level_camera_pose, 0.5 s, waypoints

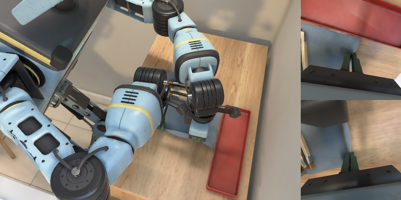R 29 738 462, 16 99 -4, -28 1 -96, 2. L 139 741 428, 4 100 1, -29 2 -96, 8. Base. Camera 771, -1 79 61, 100 1 0
R507685365516599496472501404002 L535685357504600501471502404008 B500500500

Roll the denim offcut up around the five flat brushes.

R507687365517599497472502404032 L534688356504600501471502404032
